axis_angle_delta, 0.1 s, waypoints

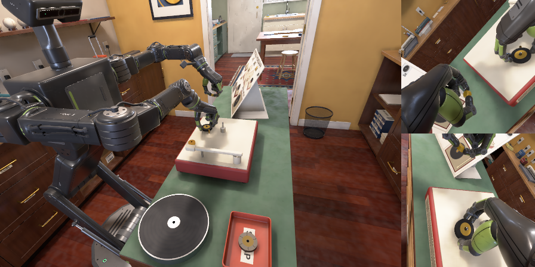R 435 212 929, 0 0 -100, 63 78 0, 41, tips 15 19 124, 24 75 125, 6 76 125, -10 43 56, -22 42 51. L 422 376 991, 0 -1 -100, -97 26 0, 4, tips 18 -33 106, 19 -60 108, 6 -44 65, -10 -42 58, -22 -41 52. Base. Camera 691 -486 1377, -32 77 -55, 94 32 -9

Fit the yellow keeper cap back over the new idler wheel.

right position: 0.0 0.1 0.1; rotation: -0.26 0.03 -0.96 0.7; gripper: 4.5; thumb: 0.0 -0.3 0.0; index: 0.0 0.3 0.0; middle: 0.0 0.3 0.0; ring: 0.0 -0.1 0.0; little: 0.1 -0.1 0.1
left position: 0.0 0.0 0.0; rotation: 0.11 0.01 0.99 0.8; gripper: 0.0; thumb: -0.1 -0.4 -0.2; index: 0.0 0.5 -0.2; middle: 0.0 0.0 0.1; ring: 0.0 0.0 0.0; little: 0.0 0.0 0.0
base: 0.0 0.0 -0.1
